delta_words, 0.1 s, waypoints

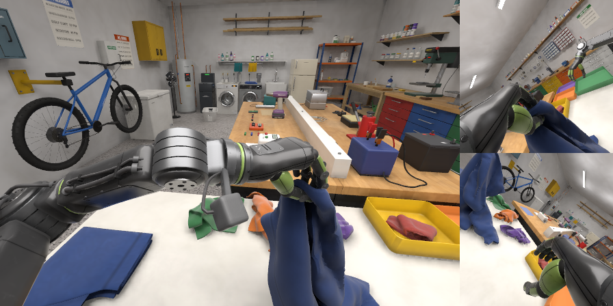R 601 336 191, -14 95 29, -43 -32 85, 60, tips 15 10 125, 21 85 126, 4 84 125, -12 85 122, -27 87 109. L 137 196 267, 60 77 19, -74 63 -23, 2, tips 17 -38 124, 21 -56 126, 5 -55 125, -12 -49 122, -28 -51 110. Base. Head 8 25. Camera 582, 0 42 91, 100 0 0

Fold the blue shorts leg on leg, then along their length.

R left 4 down 4 away 1 tipnear 1 close 1t500500500i500500500m500500500r500500500 L left 47 down 44 away 7 ccw 1 tipright 1 close 2t500485494i499511496m500504498r500500500 B500500500 E500501
